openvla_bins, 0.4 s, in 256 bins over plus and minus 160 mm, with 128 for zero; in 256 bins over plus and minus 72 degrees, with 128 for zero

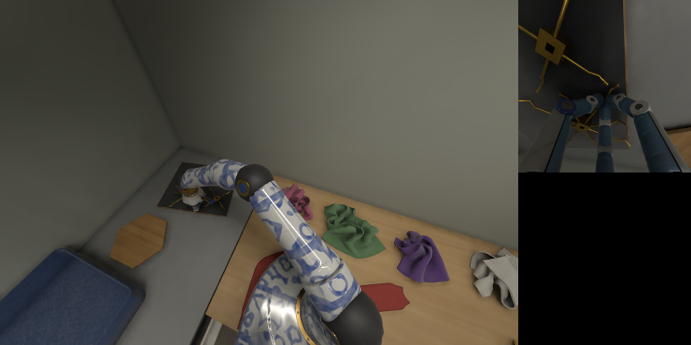R -300 152 846, -12 50 86, -74 53 -41, 1, tips 0 -10 146, 6 5 146, -7 4 145. Base. Head 20 52. Camera 1609, 0 -61 -79

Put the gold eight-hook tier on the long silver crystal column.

140 147 113 128 122 120 0 128 128 128 128 128 128 128 128 128 128 128 128 128 128
